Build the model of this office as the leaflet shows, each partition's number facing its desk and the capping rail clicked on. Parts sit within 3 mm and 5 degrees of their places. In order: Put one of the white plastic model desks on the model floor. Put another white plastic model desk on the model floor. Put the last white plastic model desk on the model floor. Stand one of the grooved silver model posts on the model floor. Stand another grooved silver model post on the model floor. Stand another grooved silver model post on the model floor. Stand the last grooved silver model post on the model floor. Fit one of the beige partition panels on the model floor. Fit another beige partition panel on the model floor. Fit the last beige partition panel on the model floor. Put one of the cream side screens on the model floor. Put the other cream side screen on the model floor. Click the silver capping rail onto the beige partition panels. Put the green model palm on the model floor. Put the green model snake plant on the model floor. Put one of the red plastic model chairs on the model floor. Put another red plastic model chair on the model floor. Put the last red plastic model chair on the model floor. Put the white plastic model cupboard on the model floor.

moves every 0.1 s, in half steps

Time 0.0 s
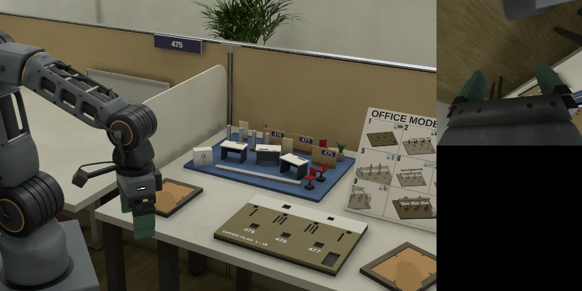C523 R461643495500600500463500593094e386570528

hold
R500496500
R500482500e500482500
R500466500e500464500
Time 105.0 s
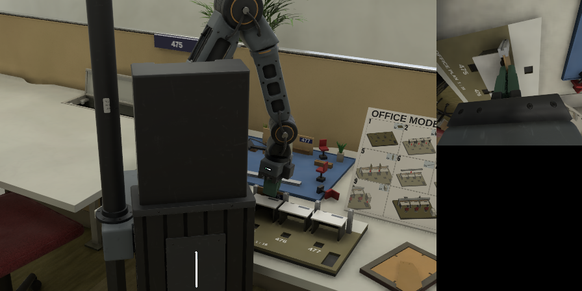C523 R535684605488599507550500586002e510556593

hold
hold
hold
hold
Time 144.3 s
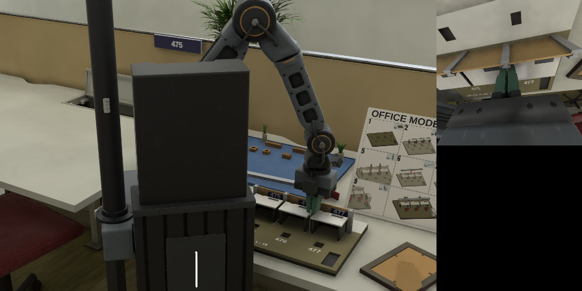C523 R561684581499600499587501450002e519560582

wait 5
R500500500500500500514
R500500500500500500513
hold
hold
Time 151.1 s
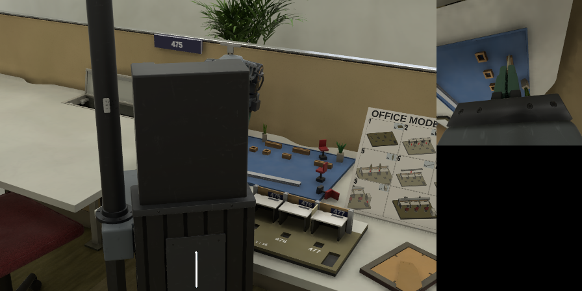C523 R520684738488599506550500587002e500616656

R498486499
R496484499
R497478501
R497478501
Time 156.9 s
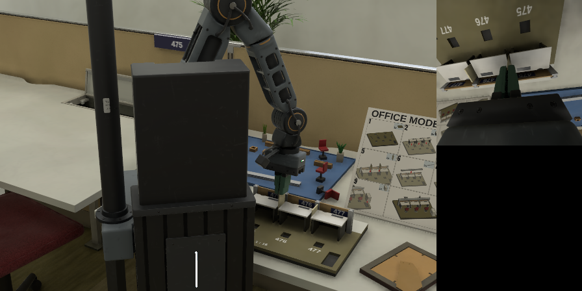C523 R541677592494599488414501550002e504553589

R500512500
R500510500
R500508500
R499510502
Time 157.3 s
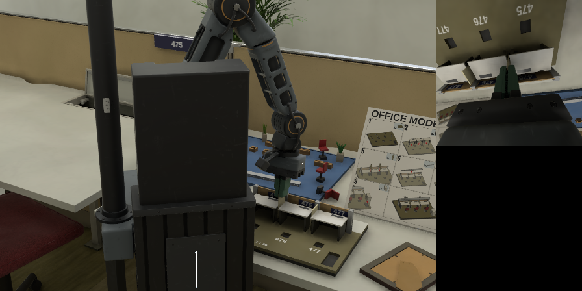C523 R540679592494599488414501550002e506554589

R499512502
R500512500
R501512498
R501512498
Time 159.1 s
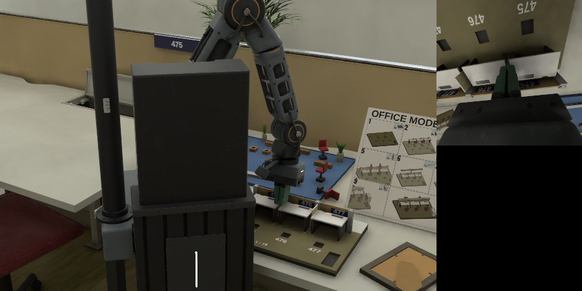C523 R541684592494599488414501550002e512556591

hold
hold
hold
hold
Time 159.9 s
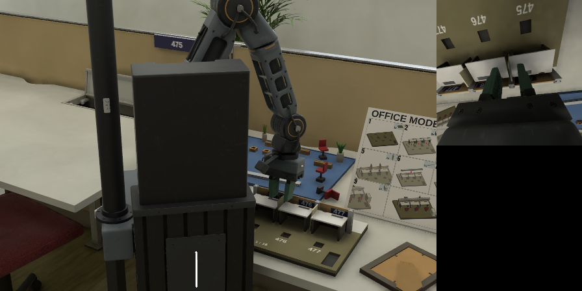C523 R540679592494599488413501550031e507554590

R495452534502482501500
R490460556503472499500
R488470580503460499500
R487478601504448499500
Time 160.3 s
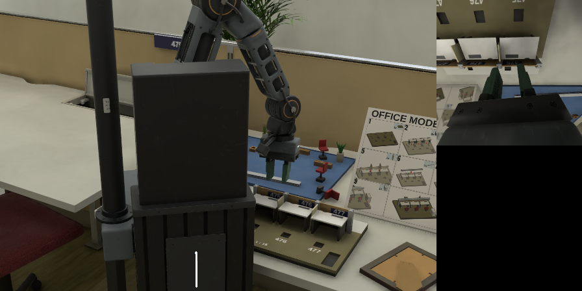C523 R538671603497599488405501532031e497550591

R487486616506440500500
R486496624506436500500
R485504628506434502500
R481508626508432503500
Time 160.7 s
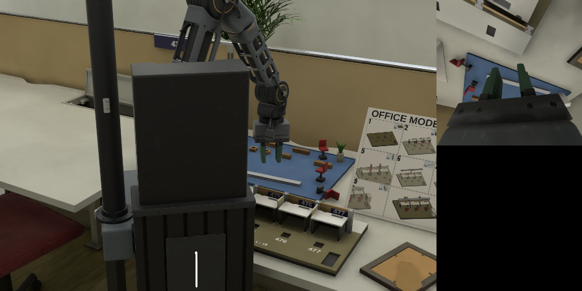C523 R535669629502600491401501487031e496552600

R482514618508432503500
R482522610508432503500
R484534598505432504500
R487546584505432504500
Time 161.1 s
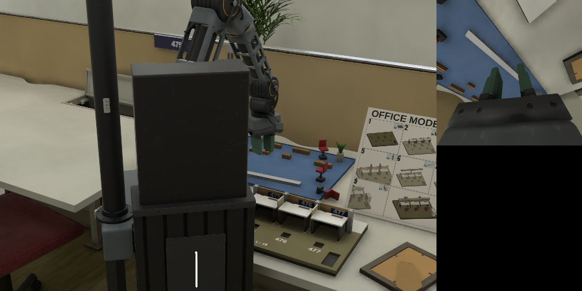C523 R531673651503600496419500442031e498556612

R488558568505438504500
R491566552505444504500
R493568534505454504500
R494564517503466503500
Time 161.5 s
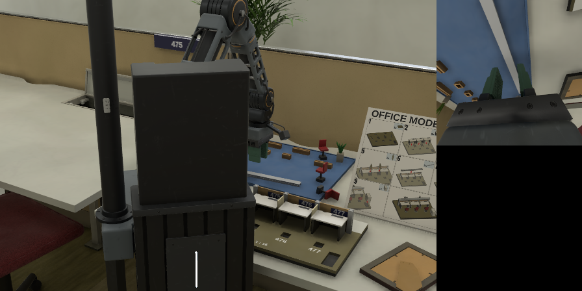C523 R529686662501600499448500414031e503565624

R498552506501480503500
R499540502502490501500
R500524500
hold
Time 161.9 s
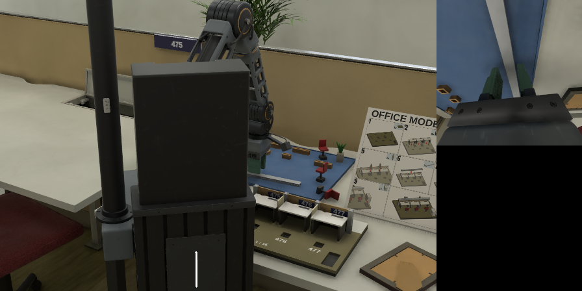C523 R529695663500600500457500410031e506570629

R501502498500500500500
hold
R500500500
R500504500
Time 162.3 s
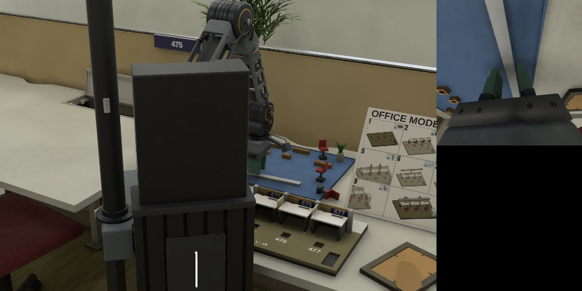C523 R529695663500600500457500410031e506570629

R498508499
R499512497
R500514500
R500514500
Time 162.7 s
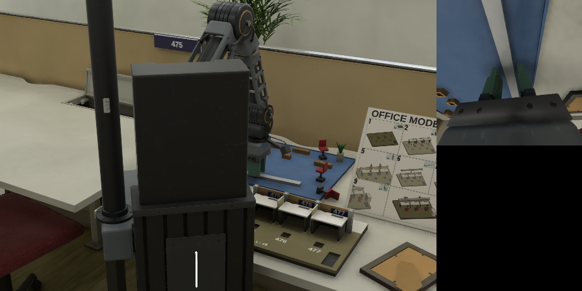C523 R528697663500600500457500410031e507572630

R500512500
R498508499
hold
hold
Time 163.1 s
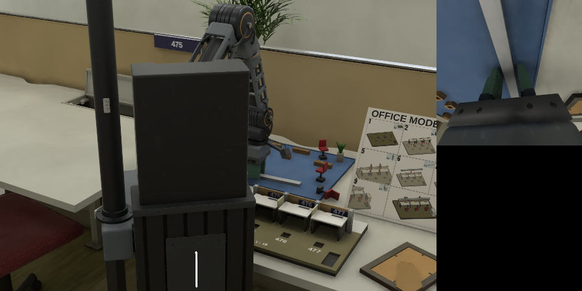C523 R528699663500600500457500410031e507573631

R500498500500500500469
hold
R500500500
hold
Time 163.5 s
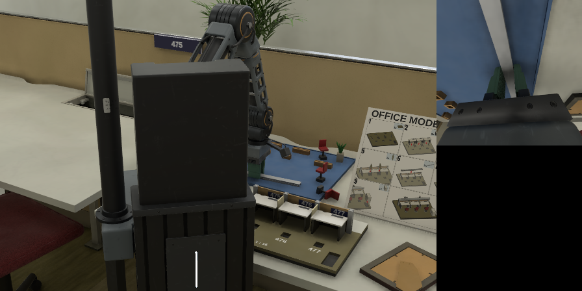C523 R528699663500600500457500410019e507573631

hold
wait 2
R500498500
R500494500
R500488500
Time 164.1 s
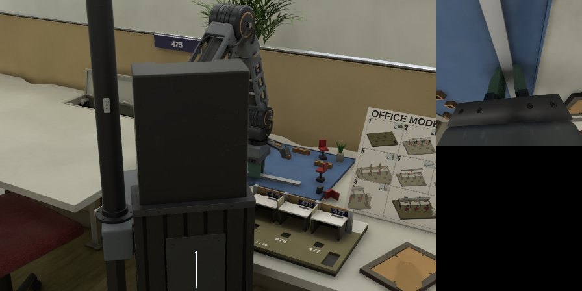C523 R528698663500600500457500410019e507573631

R500484500
R498488499
R498494499
hold
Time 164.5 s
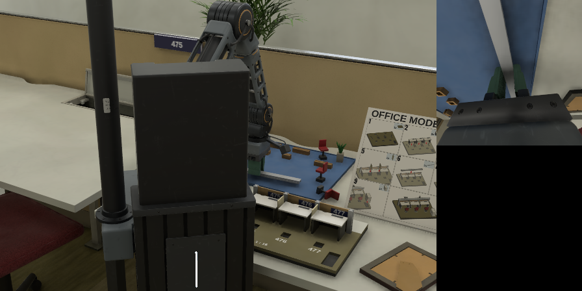C523 R528696663500600500457500410019e506571630

hold
R500496500
R501484498
R501468496498500499500
R501448490496500501500
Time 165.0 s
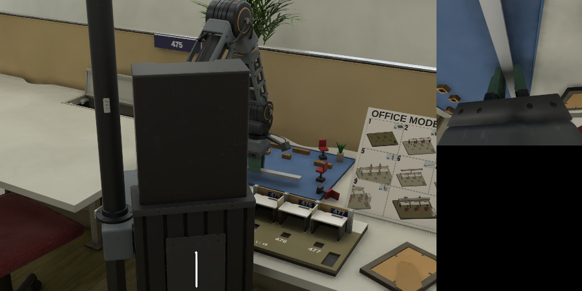C523 R528693663500600500457500410019e505569628

R503432484495500503500
R511422474494502504500
R517422461492502504500
R520430448490502505500
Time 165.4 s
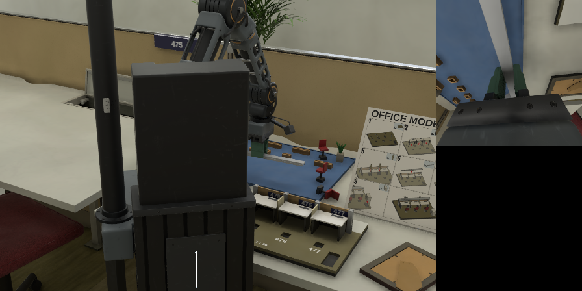C523 R530678657498600496456496410019e501560618

R519440437490504505500
R523454425487504506500
R528468415485504506500
R537478403485504508500
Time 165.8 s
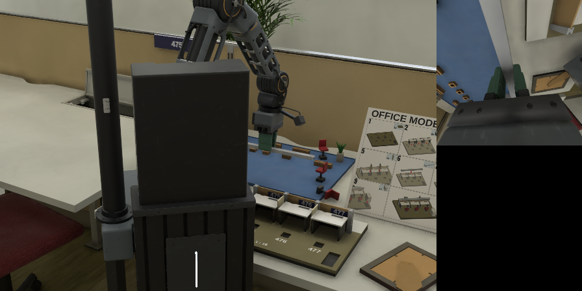C523 R535667642493599488454487412019e499555607

R542484392485504508500
R544492388487504506500
R544500388487502506500
R546510389488502504500
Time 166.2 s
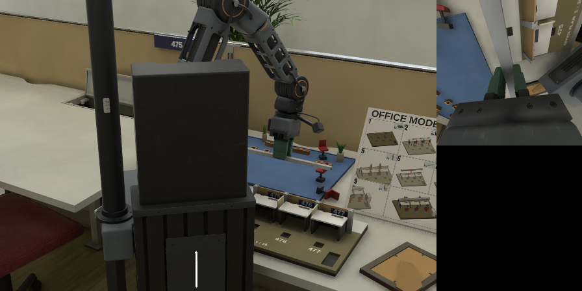C523 R544665620488597480453477415019e502554599

R547516391490502505500
R541524402492502504500
R534530417493502502500
R524538441
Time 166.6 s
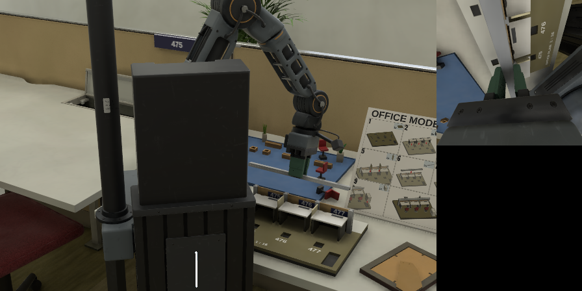C523 R552670599485596475452471417019e510556594

R517544461497500501500
R511540480
R505530491
R501516498
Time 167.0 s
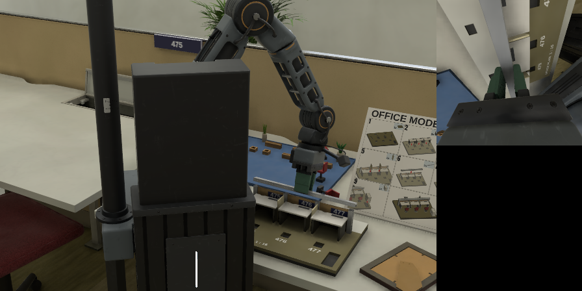C523 R555678594484595474453469417019e517560594

R500506500
hold
hold
R500500500498500499500
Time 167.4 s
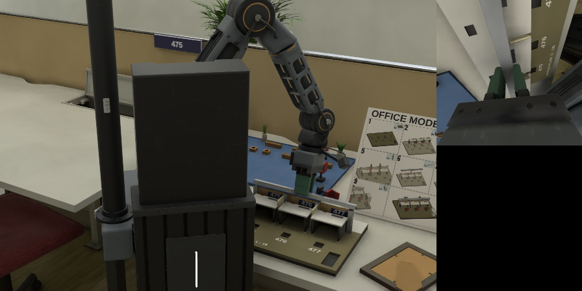C523 R555678594484595474452469418019e518560594

R500504500
R497508501
R498506499
hold
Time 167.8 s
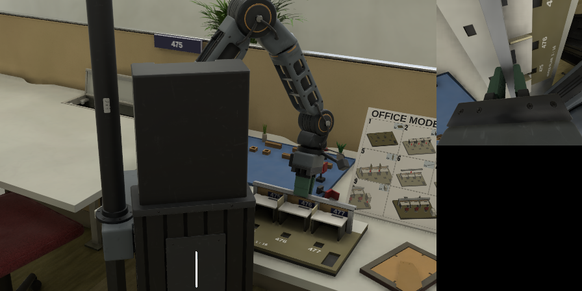C523 R555680594484595473452469418019e518561595

R499500496
R498500493
R497502495508500494500
R499504497519500487500
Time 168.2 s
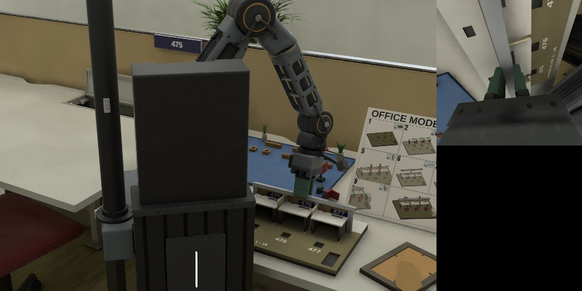C523 R554680593487596477452474416019e518560594

R498504499527500484500
R500504500527500484500
R500502500524500485500
R500504500522500486500
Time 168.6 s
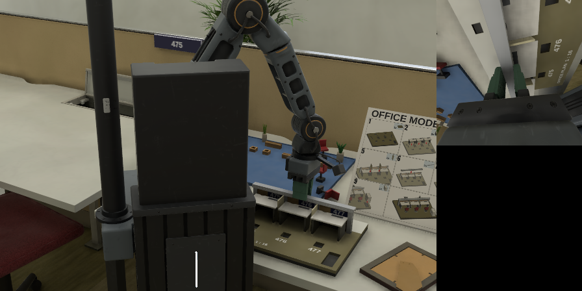C523 R554681593498600496450495414019e514557589

R500508500
R500512500504500495500
R500514500
R501500498500500500500
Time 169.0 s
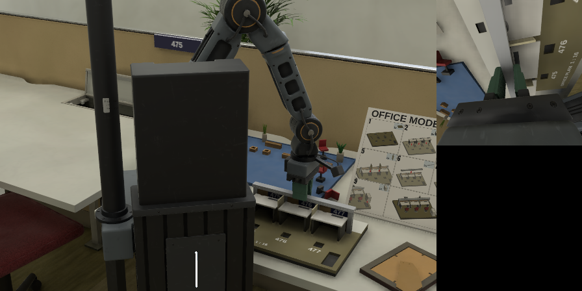C523 R554681593501600500450500413019e513557588

hold
R500500500
hold
hold
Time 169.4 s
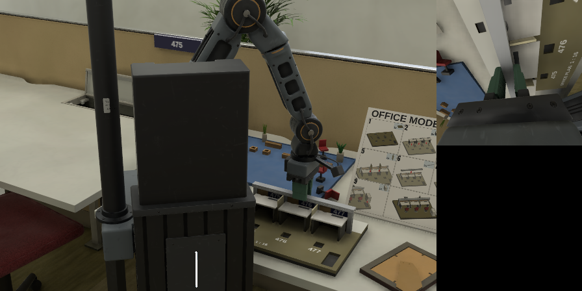C523 R554680593500600500450500414019e513557587

hold
R500500500498500499500
R498502499
R498506499
R500510500
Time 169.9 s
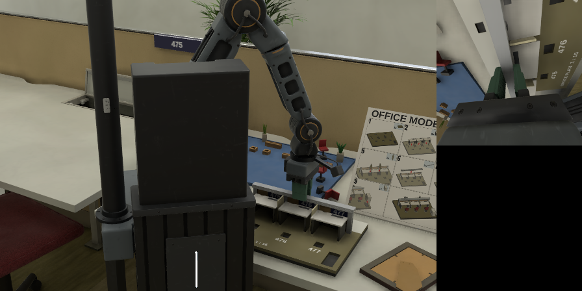C523 R554681593501600500450500414019e513557588

R500510500
hold
hold
R501502498
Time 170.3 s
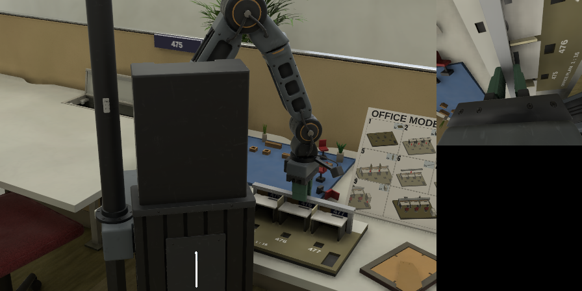C523 R554681593501600500450500414019e513557588

R500498500
R500496500
hold
hold
R500500500
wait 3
R500500500500500500521
hold
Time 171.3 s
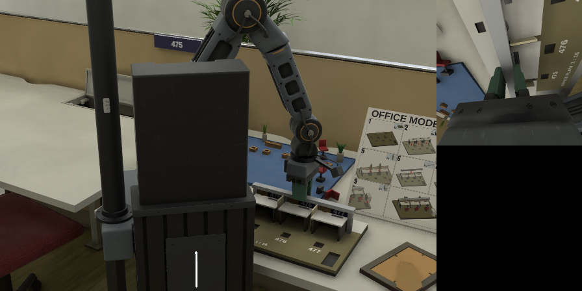C523 R554681593501600500450500414019e513557588

hold
hold
hold
hold
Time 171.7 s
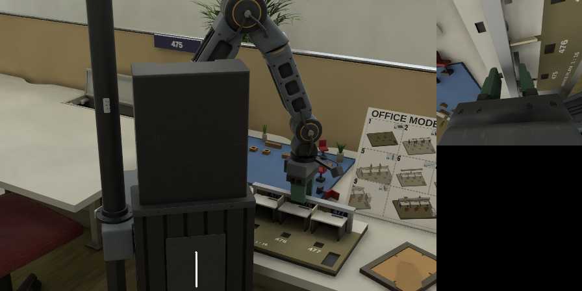C523 R554681593501600500450500414039e513557588

hold
hold
R500494500
R501478503
R504464508500502500500
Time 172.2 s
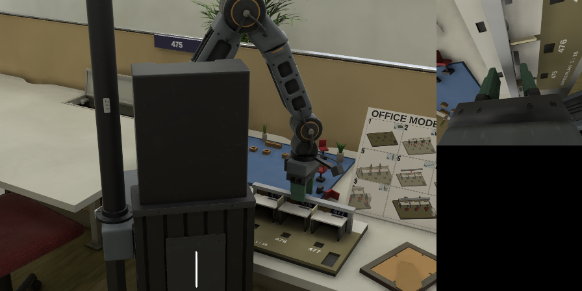C523 R554679593500600500450500414040e512556588

R511458523500506500500
R520460542501512503500
R527466570501518504500
R537474592503524505500
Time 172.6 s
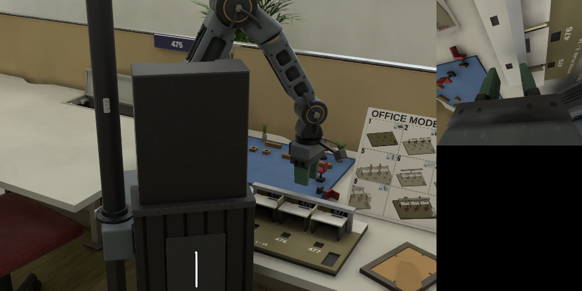C523 R558671602499600500443500418040e507554590

R543482611504530506500
R549488618506536506500
R551492618509542505500
R554496617511548506500
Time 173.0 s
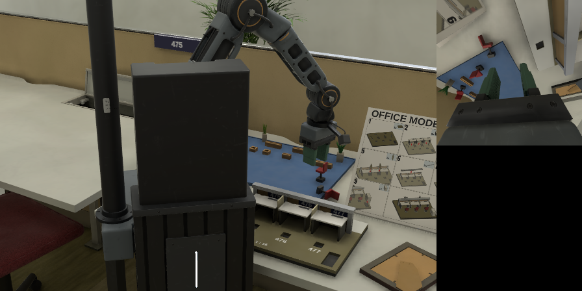C523 R568668626496600504424500435040e514559599

R554498617511556506500
R556500618513560506500
R554498615513562504500
R557496614514562503500
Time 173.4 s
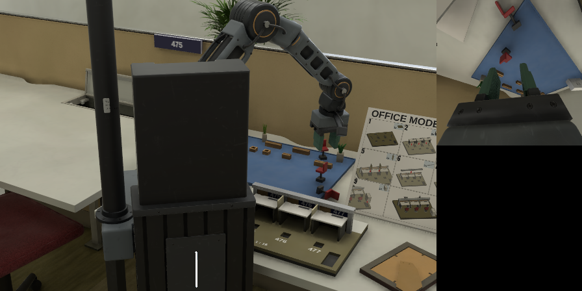C523 R579667650496599514404500471040e522568609

R559498614515558501500
R560504617513552500500
R558514618511544499500
R554522611509538499500
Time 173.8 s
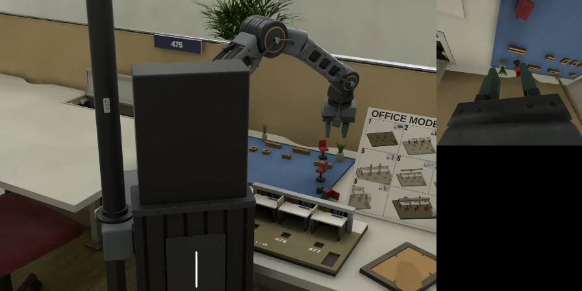C523 R591668675502598522400500508040e528581620

R549532599509532499500
R540540581508526496500
R527546558505520497500
R517544537505514497500
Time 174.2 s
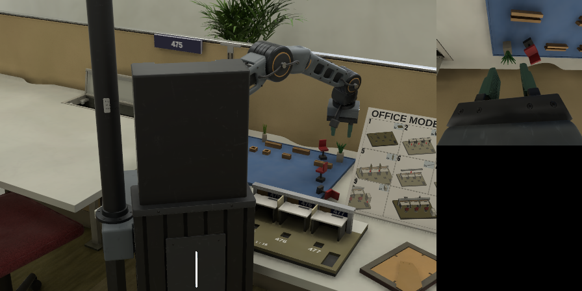C523 R598675692507597525404500527040e533599629

R509538518
R503528505
R500514500501502498500
R501506498
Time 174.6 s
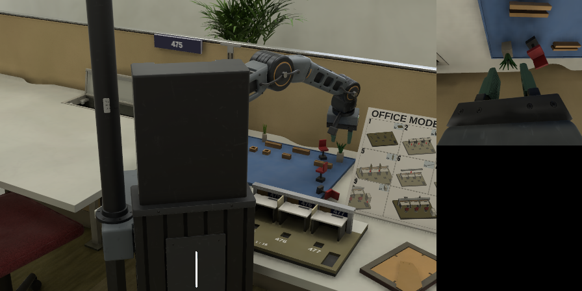C523 R599681694509596526405500530040e534604630

R502500501500500500500
hold
hold
hold
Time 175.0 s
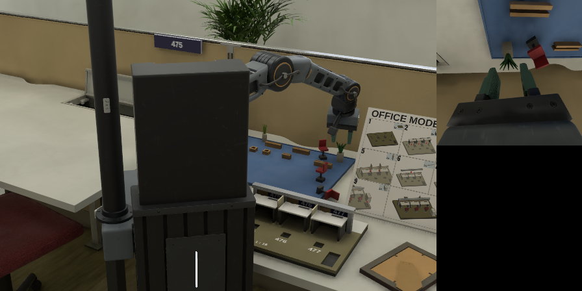C523 R600681694509596526405500530040e534605630

R500504500500502500500
R502510501
R502512501
R500512500
